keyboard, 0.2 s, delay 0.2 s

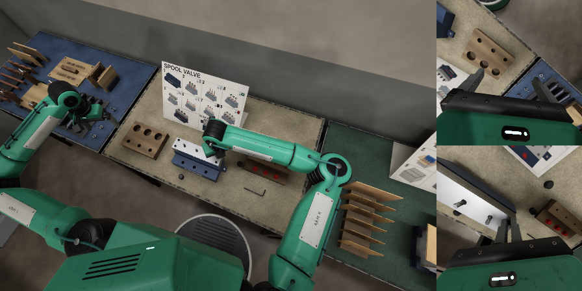R -51 805 303, 0 100 0, 93 0 36, 8. L -531 710 408, 0 100 0, -100 0 -6, 110. Base. Camera 942, -6 92 39, 100 7 0

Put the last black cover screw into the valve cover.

R> d1 f1 e22 x8
